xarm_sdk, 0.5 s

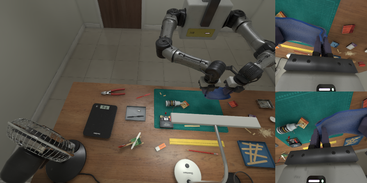R 633 -68 156, 0 12 -99, 0 99 12, 9. L 633 58 154, 0 -12 -99, -1 99 -12, 7. Base. Camera 1105 -439 811, -56 -4 -83, -6 100 -1
right.set_servo_cartesian([633.4, -67.5, 156.0, 172.9, 0.1, -179.9])
right.set_gripper_position(84)
left.set_servo_cartesian([632.8, 57.9, 154.2, -173.1, 0.1, -179.7])
left.set_gripper_position(61)
base.move(0.0, 0.0, 0.0)

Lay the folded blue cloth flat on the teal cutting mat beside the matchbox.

right.set_servo_cartesian([632.5, -66.4, 71.5, 172.9, 0.0, -180.4])
right.set_gripper_position(41)
left.set_servo_cartesian([632.2, 59.6, 69.6, -173.1, 0.0, -180.2])
left.set_gripper_position(39)
base.move(0.0, -0.1, 0.0)
